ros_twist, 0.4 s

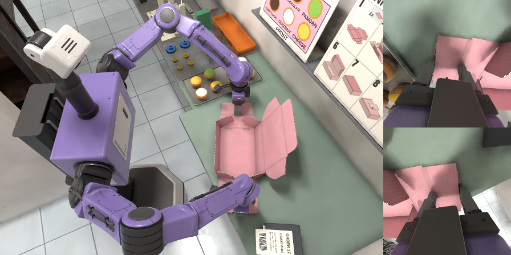R 521 -230 15, 1 7 -100, -9 -99 -7, 61. L 559 200 15, -1 -8 -100, -9 -99 8, 61. Base. Camera 424 -507 1018, -6 52 -85, 100 -2 -8

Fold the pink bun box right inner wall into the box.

right_twist: {linear: {x: 0.001, y: 0.009, z: 0.023}, angular: {x: -0.46, y: 0.04, z: -0.01}}
right_gripper: {position: 0.060}
left_twist: {linear: {x: -0.001, y: -0.010, z: 0.024}, angular: {x: 0.45, y: -0.04, z: 0.00}}
left_gripper: {position: 0.060}
cmd_vel: {linear: {x: 0.000, y: 0.000}, angular: {z: 0.000}}
